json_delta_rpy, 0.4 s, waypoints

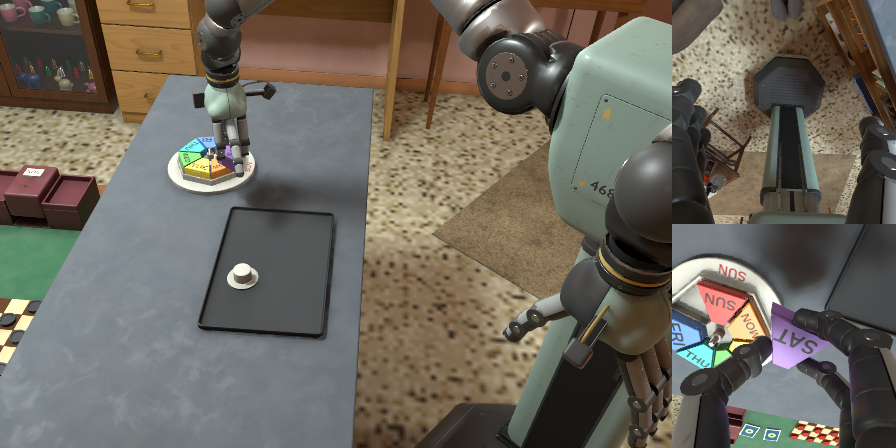R 261 -721 116, 0 -1 -100, 43 90 0, 103, tips 0 -18 145, 23 17 146, 0 103 128, -23 17 146. L 405 63 315, 0 0 -100, 0 -100 0, 126, tips 0 76 145, 23 -74 147, 0 -74 147, -23 -74 147. Base. Camera 852 140 836, -54 -51 -67, -71 70 4

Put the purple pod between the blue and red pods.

{"right": {"position": {"x": -24.2, "y": -46.3, "z": -3.5}, "rotation": {"roll": -0.2, "pitch": 0.2, "yaw": 26.4}, "grip": 0.70, "thumb": {"thumb_x": 0.0, "thumb_y": 5.3, "thumb_z": -1.1}, "index": {"index_x": 0.0, "index_y": -4.7, "index_z": -1.3}, "middle": {"middle_x": 0.0, "middle_y": 0.0, "middle_z": -0.1}, "ring": {"ring_x": 0.0, "ring_y": -3.0, "ring_z": -0.6}}, "left": {"position": {"x": 0.4, "y": 0.3, "z": 0.1}}}
